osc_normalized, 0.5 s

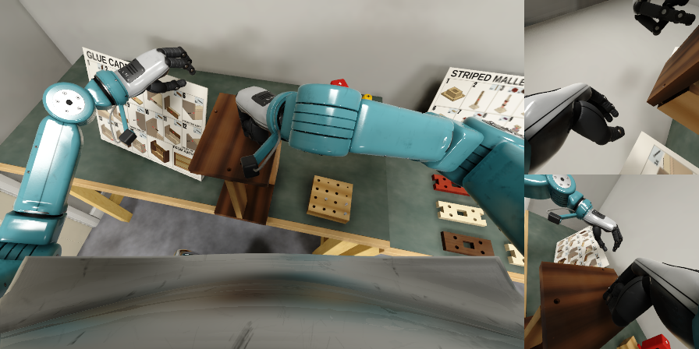R 379 26 1121, 17 16 -97, 86 46 23, 0, tips 21 45 80, 17 48 124, 6 44 74. L 534 175 1126, 63 -42 -65, -32 62 -72, 21, tips 15 -29 124, 21 -64 126, 4 -65 125. Base. Head 0 62. Camera 95 0 1478, 47 0 -88, 0 -100 0

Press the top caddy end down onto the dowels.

[0.310, -0.227, 0.009, 0.000, 0.000, 0.000, 1.00, 0.000, 0.000, 0.000, 0.000, 0.000, 0.000, 0.000, 0.000, 0.000, 0.000, 0.000, 0.000, 0.000, 0.000, 0.000, 0.56, 0.000, 0.000, 0.000, 0.000, 0.000, 0.000, 0.000, 0.000, 0.000, 0.000, 0.000, 0.000, 0.000, 0.000]
